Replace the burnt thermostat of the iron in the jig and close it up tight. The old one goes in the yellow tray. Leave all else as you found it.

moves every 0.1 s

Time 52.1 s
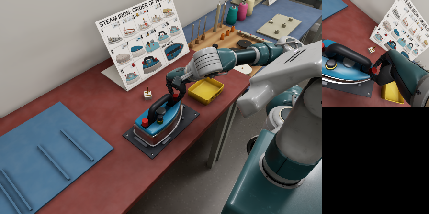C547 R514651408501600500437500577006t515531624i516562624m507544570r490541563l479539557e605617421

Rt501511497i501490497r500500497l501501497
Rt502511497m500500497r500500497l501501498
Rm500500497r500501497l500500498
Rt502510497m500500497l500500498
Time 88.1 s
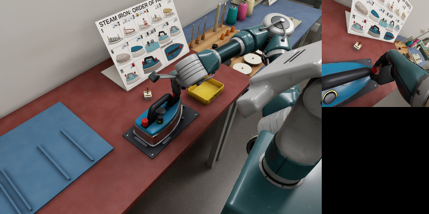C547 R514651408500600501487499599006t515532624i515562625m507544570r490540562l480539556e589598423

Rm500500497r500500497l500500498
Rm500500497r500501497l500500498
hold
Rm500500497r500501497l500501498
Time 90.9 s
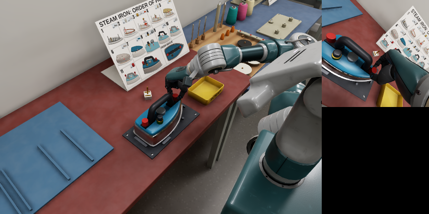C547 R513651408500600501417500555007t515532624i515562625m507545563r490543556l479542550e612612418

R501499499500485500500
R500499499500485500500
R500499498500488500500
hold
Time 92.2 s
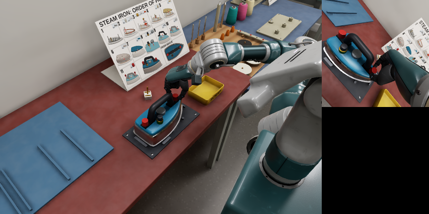C547 R513651408500600501408500538011t515529624i515565625m507545563r490543556l479542550e616614416

Rt500496500i500503500m500500501
Rm500499505r500500503l500499503
Rm500499506r500498506l501497504
Ri500501500m500500506r500496505l500498506
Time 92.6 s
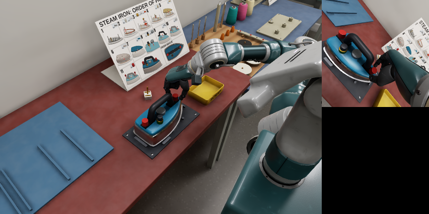C547 R513651408500600501408500538015t515526624i515567625m507544568r490542560l479539554e616614416

Rr500498505l500499503
Rm499501503r500499504l500500502
Rm499500502r500501503l500500502
Rm500500502r500500502
Rm500500502l500500502
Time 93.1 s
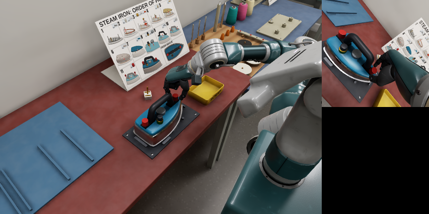C547 R513651408500600501408500538016t515526624i515568625m506544572r490540566l479539558e616614416

Rm500500502
hold
Rm500499501l500500501
Rm500499501
hold
R500500499500507500500
R500500499500519500500
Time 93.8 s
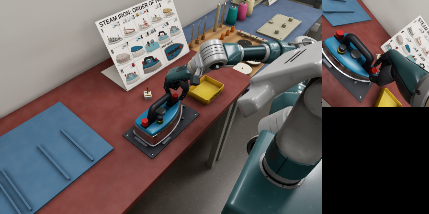C547 R514651408500600501411500546015t515526624i515568625m506543574r490540566l478539560e616614417

R500500498500528500500
R500499498501531501500
R500499499501531501500
R500499499500531500500
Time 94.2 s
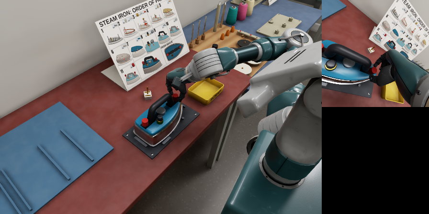C547 R514651408500600501440499580015t515526624i515568625m506543574r490540566l478539560e606609420

R500499499500531500500
R499499499500531500500
R500500498500531500500
R500500498500524500500
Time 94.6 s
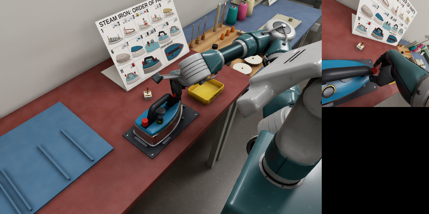C547 R513651408500600501482499598015t515526624i515568625m506543574r490540566l478539560e592603423

R500499498501511500500
hold
hold
hold
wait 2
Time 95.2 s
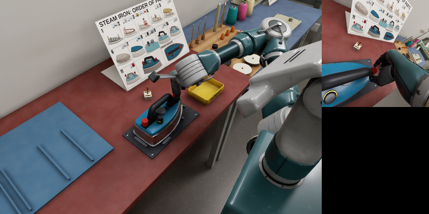C547 R513651408500600502487498599015t515526624i515568625m506543574r490540566l478539560e588602424

hold
Rt500505500i500495500
hold
Rt500505500i500495500
Rt500504500i500495500
Rt500499500i500495500
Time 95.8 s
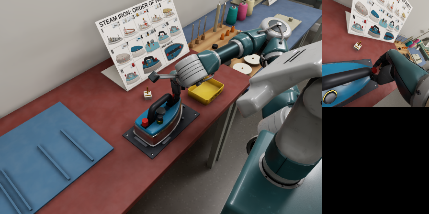C547 R513651408500600502486498599008t515530625i515563626m506543574r490540566l478539560e588602424

Rt500503499i500496499
Rt501508498i501492497m500500497r500501498l501500498
Rt501509498i502492497r500500497
Rt501510497i502491497m500500497r500500497l501500497
Rm500500497r500500497
Rt501509498m500500497r500500497l501500497
Rm500500497r500500497
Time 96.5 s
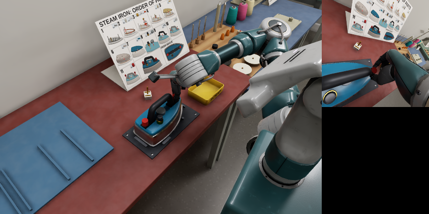C547 R513651408500600502487498599006t515531624i516562625m506544569r490540561l479539556e588602424

hold
Rm500500497r500501497l500500498
hold
Rm500500497l500501498
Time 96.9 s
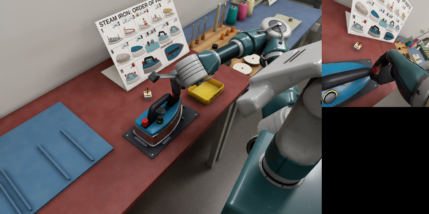C547 R513651408500600502486498599006t515531624i516562625m506544566r491541558l479539553e588602424

Rm500500497r499501498
hold
Rm500501499r499501499l500501499
hold
hold
Rr500501499l500501499
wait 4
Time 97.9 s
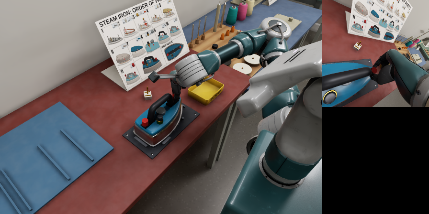C547 R513651408500600502486498599007t515531624i516562625m507545563r490543556l478542551e588602424

R500499499500493500500
R500499499500481499500
R501499499500473500500
R501499498500470500500
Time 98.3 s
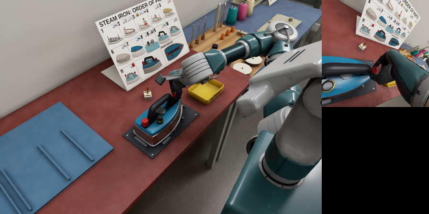C547 R513651408500600501463499593007t516531625i516562625m507545563r490543556l478542551e596605423

R500500498500469500500
R500500498500469500500
R500499498500469500500
R500499498500469500500
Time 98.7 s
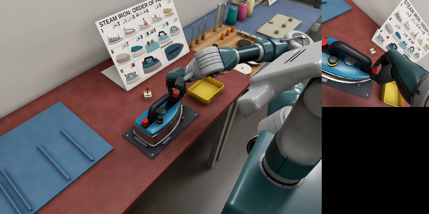C547 R513651408500600501426499567006t516532624i516562625m507545563r490543556l478542551e609611419

R500500498500469500500
R500499499500476500500t499508498
R501499499500488500500
hold
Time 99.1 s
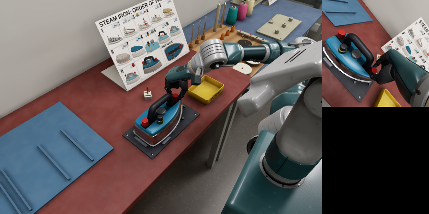C547 R513651408500600501408500538006t516532624i516562625m507545563r490543556l478542551e616615417

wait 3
R500499498
R500498498
hold
hold
R500497498
hold
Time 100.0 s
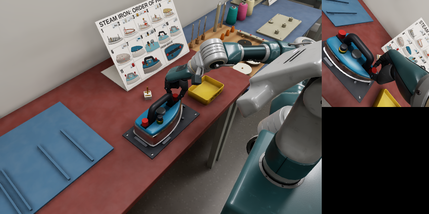C547 R513650408500600501408500538007t516532625i516562625m507545563r490543556l478542551e616615417

R500500499
hold
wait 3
Rt498508497
hold
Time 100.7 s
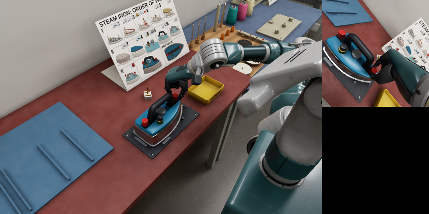C547 R513651408500600501408500538006t515532624i516562625m507545563r490543556l478542551e616615416

hold
hold
Rt501509498
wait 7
Rt500504499i500495499
Rt499500500i500499500
Rt500499500i500501500
Rt500498500i500501500
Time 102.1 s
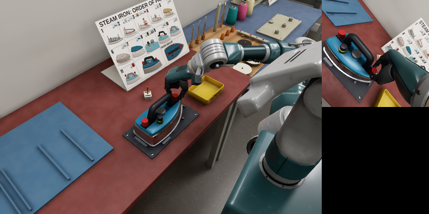C547 R513651408500600501408500538009t515530625i516563626m507545563r490543556l478542551e616615416

Rt500498500i500502500
Rt500497500i500503500
Rt500497500i500504500
Rt500497500m500499505r500499504l500498504
Rm500500506l500499503
